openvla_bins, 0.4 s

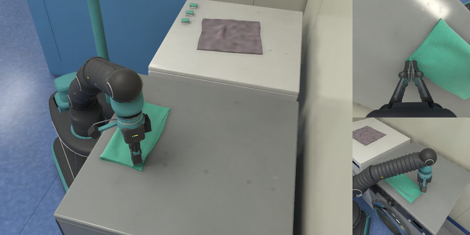R -108 108 929, 4 78 63, -33 -58 74, 2. Camera 1610, 0 -72 -70

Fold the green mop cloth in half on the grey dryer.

131 131 129 128 129 129 79
